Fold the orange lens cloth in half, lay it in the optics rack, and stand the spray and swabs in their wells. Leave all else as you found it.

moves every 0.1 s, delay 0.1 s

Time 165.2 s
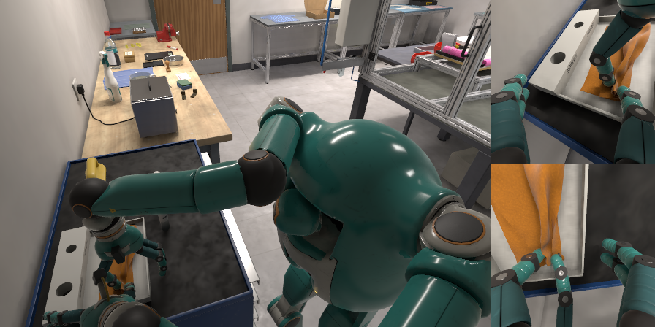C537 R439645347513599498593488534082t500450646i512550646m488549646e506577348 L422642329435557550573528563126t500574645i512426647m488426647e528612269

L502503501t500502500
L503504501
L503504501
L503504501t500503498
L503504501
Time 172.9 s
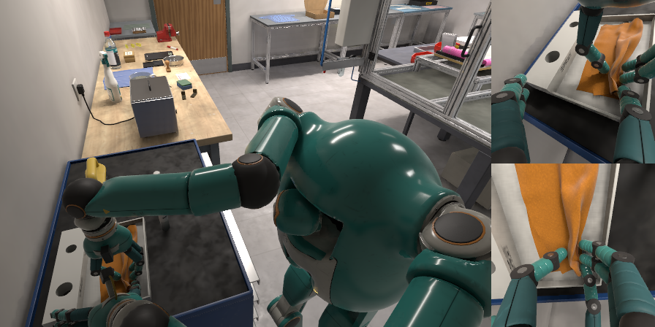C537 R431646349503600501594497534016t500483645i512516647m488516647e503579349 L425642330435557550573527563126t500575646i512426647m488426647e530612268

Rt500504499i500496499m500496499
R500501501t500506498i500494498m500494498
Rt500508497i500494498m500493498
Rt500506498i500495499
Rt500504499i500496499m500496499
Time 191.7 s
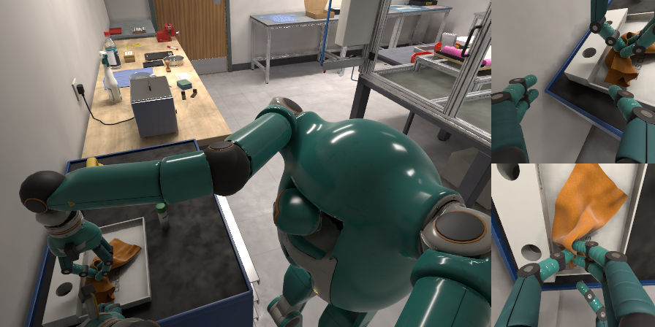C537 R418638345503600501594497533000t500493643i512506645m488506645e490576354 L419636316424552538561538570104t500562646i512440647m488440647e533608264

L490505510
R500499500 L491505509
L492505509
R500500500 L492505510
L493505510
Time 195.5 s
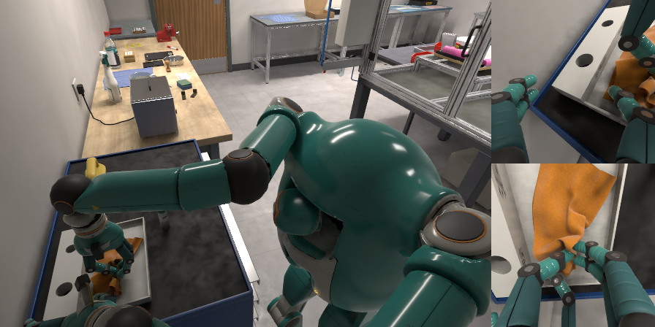C537 R427644349504600502594496534000t500493643i512506645m488506645e499578350 L412642324424552539561537569104t500562645i512440647m488440647e525611273

R500499501t500490502i500510501m500510501
R500496501t500494501i500505501m500506501
R500490501t500492500i500508500m500508500
R500485502t500496500i500504500m500504500
R499487502500502500500t500493500i500508500m500507500
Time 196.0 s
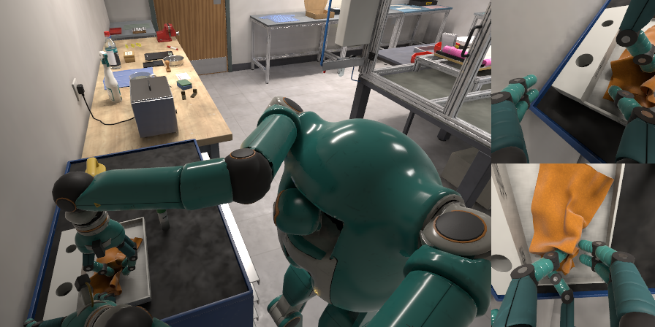C537 R427642349503600501594497534018t500482646i512517646m488517646e500577350 L412642324424552539562537569104t500562645i512440647m488440647e525611273

R499491504500505500500t500496500i500504500m500504500
R498497507500508500500t500494500i500506500m500506500
R497500511500512500500
R495501515500513500500t500496500i500504500m500504500
R494501518500513501500t500497500i500504500m500504500
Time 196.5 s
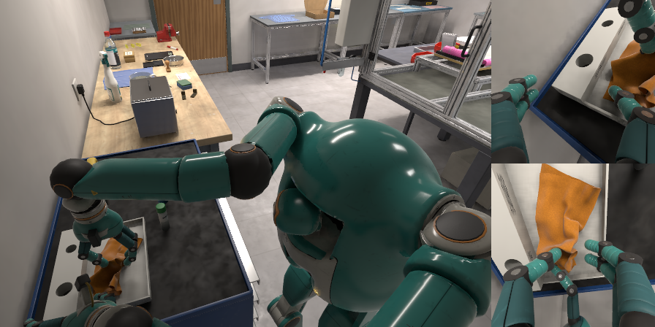C537 R426638353503600500598497522035t500474646i512525646m488525646e499575351 L412642325424552539561537569104t500562645i512440647m488440647e525611273

R493502520500513501500
R492502521500512500500t500497500i500503500m500503500e491496504
R492502522500511500500t500498500
R492502522500510500500t500498500
R493501519500508501500i500501500
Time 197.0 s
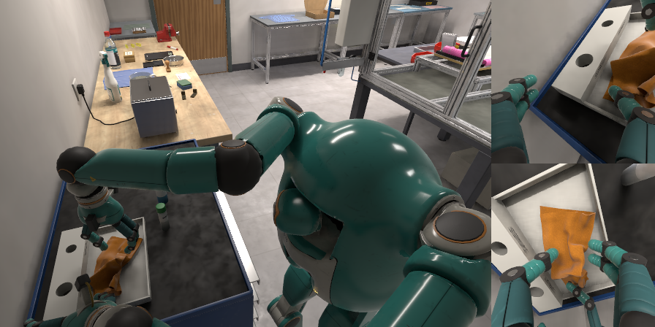C537 R423639364502600499600498498043t500469646i512530647m488530646e495574352 L412642325424552539562537569104t500562645i512440647m488440647e525611273

R494502516500506501500
R496502509
R499501503501501500500
R500500500 Lt500503500
hold
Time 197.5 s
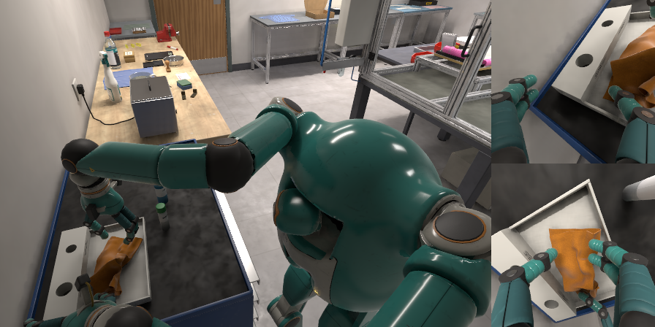C537 R420639371501600500599499489045t500469646i512530647m488530646e492574354 L412642325424552539562537569104t500562645i512440647m488440647e525611273

hold
R500503500
R500506500
R500509500
R500511500
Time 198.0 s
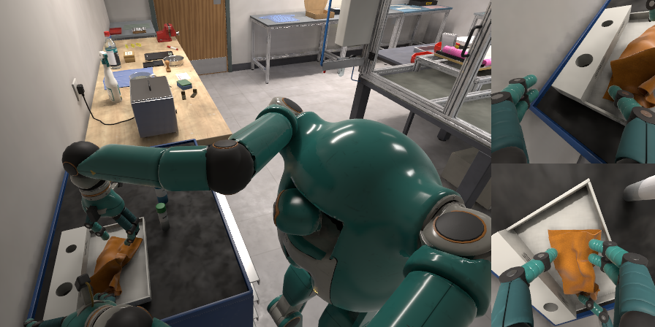C537 R420641371501600500599499489045t500469646i512530647m488530646e492575354 L412642325424552539562537569104t500562646i512440647m488440647e525611273

R500512500
R499511500500500499500 Lt500503499
R499509500
R500507500
R499504500500498500500
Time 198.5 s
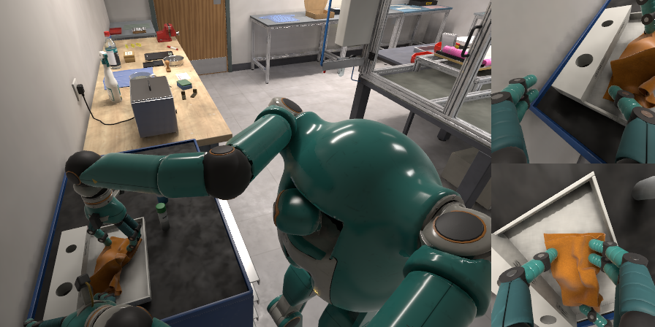C537 R420646371502600500599498489045t500469646i512530647m488530646e491578353 L412642325424552539562537569104t500562645i512440647m488440647e525611273

R499503501500496500500
R498503502499494500500
R497502502499493499500
R496502503500492499500
R496502503500491500500
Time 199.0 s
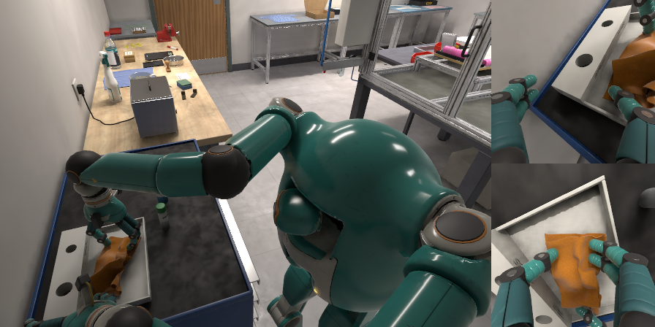C537 R419647371502600499600498499043t500470645i512531647m488530646e490578354 L412642325424552539561538569104t500562645i512440647m488440647e525611273

R496502503500490500500t500497501
R495502503500490499500
R495502503500490499500
R495502503500490500500
R496502503500491500500t500497501e496497503
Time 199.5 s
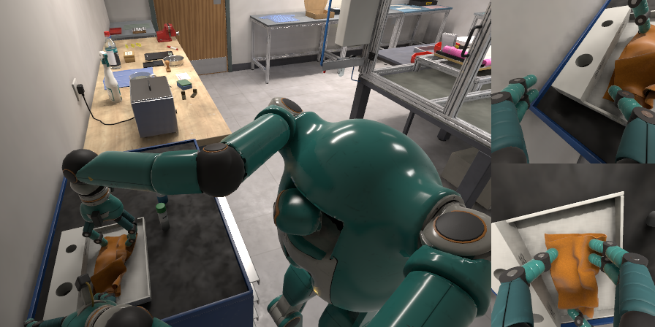C537 R417647373502600500599498517044t500469645i512531647m488530646e488578355 L412642325424552539561537569104t500562645i512440647m488440647e525611273

R496502502500491499500e495497503
R495502502501492499500e495499503
R496502502501493500500
R497503501500494500500
R497502501500495499500
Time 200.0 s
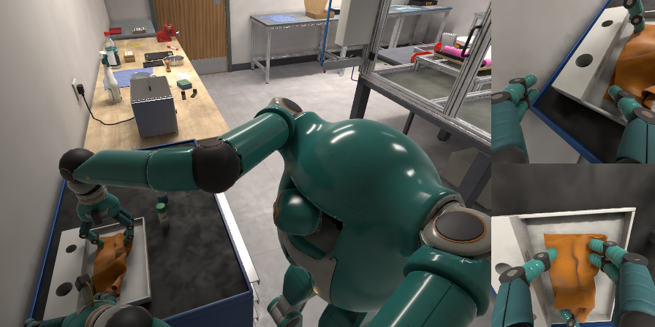C537 R415646374501600501595499531045t500468646i512531647m488530646e486577356 L412642325424552539562538569104t500562645i512440647m488440647e525611273

R498500500500497499500 Lt500503500
R499497500t500498500
R500493499
R501489498t500500499
R502488497t500501499
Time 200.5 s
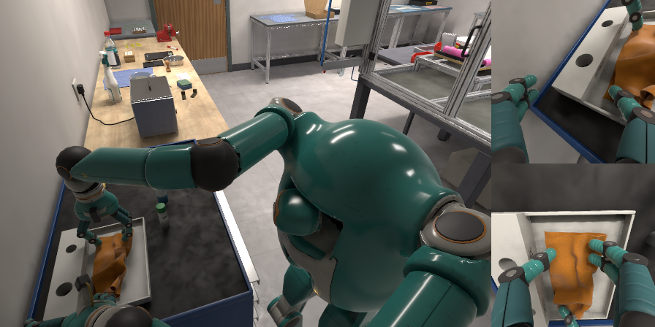C537 R415644374502600500594498535047t500467646i512531647m488530646e485576357 L412642324424552540562537569105t500562646i512440647m488440647e525611273

R502489495t500502500
R503489494500501500500
R503491494
R502495497
R500499499
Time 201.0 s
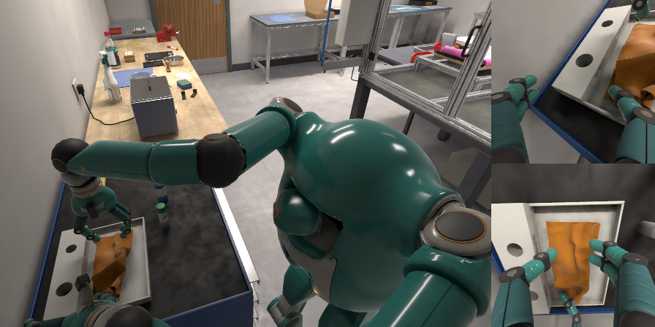C537 R416639371502600500594498534045t500468646i512531647m488530646e488573356 L412642324424552539562538569105t500562646i512440647m488440647e525611273

Lt500502499
hold
Rt500498500i500502500m500502500
R501500497499501499500
R503499493498501499500t500496500i500504500m500504500 Lt500502500
R503499491498500499500i500503500
R504499490498499499500t500496500i500504500m500504500
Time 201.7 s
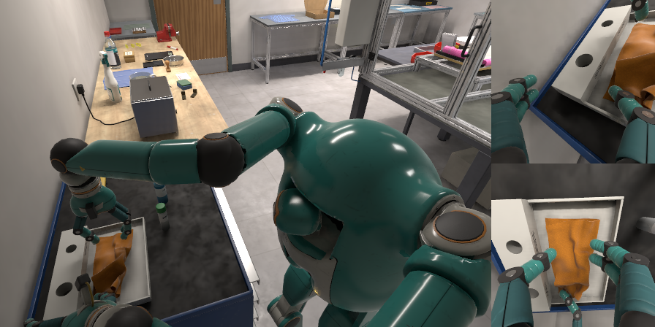C537 R417638369503600499594498533049t500467646i512532646m488532646e488573356 L412642325424552539562538569104t500562645i512440647m488440647e525611273

R505498489497500499500t500496500i500504500m500504500
R505498489497500498500t500496500i500504500m500504500
R506500489497500498500t500495500i500505500m500505500
R508501488496500498500
R510500487496500498500t500493500i500507500m500507500
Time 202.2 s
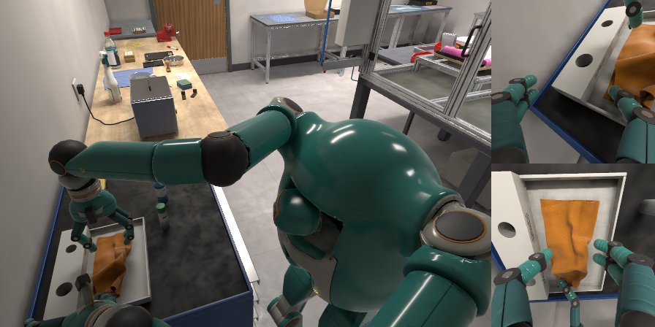C537 R420637363505600494594497534060t500461646i512538646m488538646e490572355 L412642325424552539562537569104t500562645i512440647m488440647e525611273

R511499487496500498500t500496500i500504500m500504500
R514500486496500498500t500490500i500511500m500511500
R516502485495500498500t500497500i500504500m500504500
R518503485495500498500t500490500i500510500m500510500
R518503486495500498500t500496500i500503500m500504500e514496496
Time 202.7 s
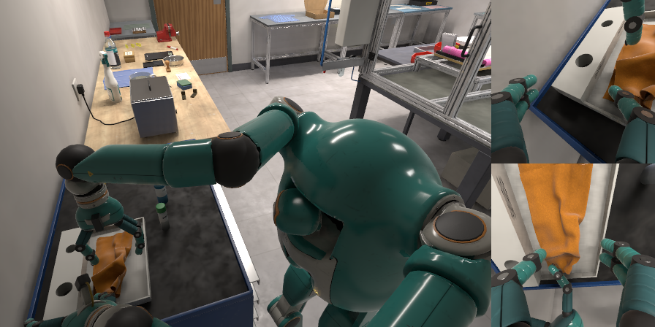C537 R427638356509599486594497534080t500451646i512548647m488548647e495571353 L412642325424552540562537569104t500562645i512440647m488440647e525611273

R516504488496500498500t500489500i500510500m500511500
R513504489496500498500t500497500i500502500m500502500
R508505493496500498500t500491500i500509500m500509500
R504505497497500499500t500486500i500515500m500515500
R502506500i500513501m500513501
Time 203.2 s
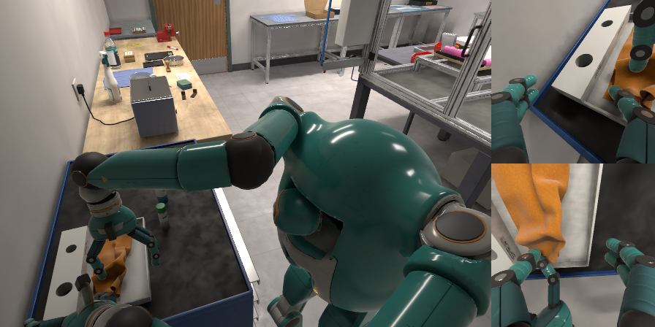C537 R435639349512597478594496534098t500442646i512556647m488557647e501570351 L412642325424552539562537569104t500562645i512440647m488440647e525611273

R500507500i500511499m500511499
R500508500t500494499 Lt500502500
R500508500
R499509501i500502500
R499508501m500501500
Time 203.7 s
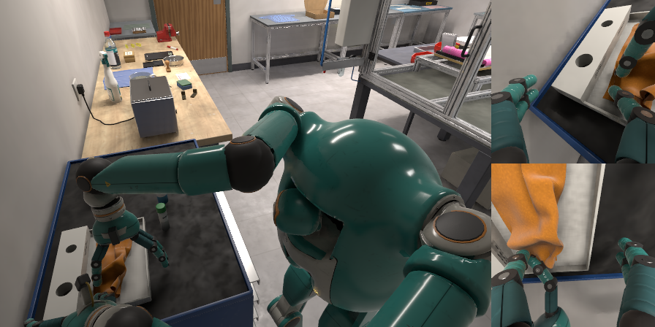C537 R435643349512597477594496534126t500425645i512573646m488573646e500572351 L412642325424552540562537569104t500562646i512440647m488440647e525611273

R499507500
R499506500
R500504500
hold
R500501500
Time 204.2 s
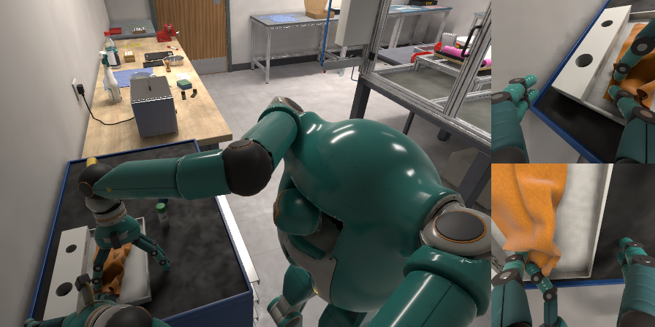C537 R435647349512597477594497534126t500424645i512574647m488574646e500574351 L412642325424552540562537569104t500562646i512440647m488440647e525611273

Rt500501501
L500503499
L500501498
L500498496t500502499
L501495495
Rt500501500 L502493496
L502492496t500499501
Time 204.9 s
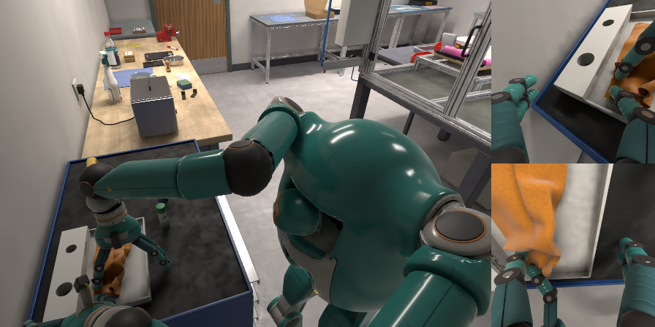C537 R435646349511597477594497534126t500425646i512574647m488574646e500574351 L412641323424552539562538569106t500563645i512440647m488440647e526611272

L502493496t500496501i500502500m500502500
L502495497500501498500t500493501m500503500
L503497499500503497500t500496500m500502500
L505497501499505495500t500497500i500504500m500504500
Rt500502501 L507498503498506493500t500494500i500508500m500508500
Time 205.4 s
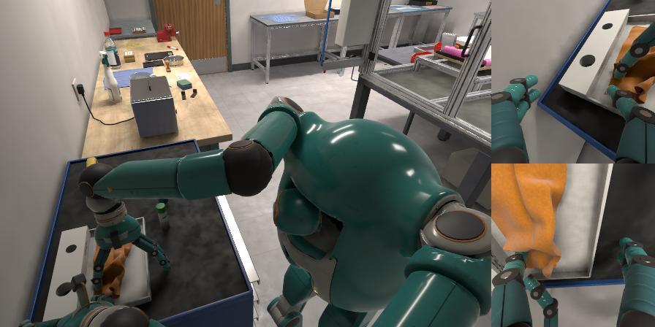C537 R435646349512597477594497534126t500425645i512574647m488574646e500574351 L413638322426554540564537568099t500558646i512442647m488442647e526608271

L509498506498507493500t500491500i500511500m500511500
L510499508499507493500t500491500i500511500m500511500
L511499508499507492500t500493500i500510500m500510500
L510499509498507492500t500495500m500507500
L509499509498506493500t500495500i500505500m500505500
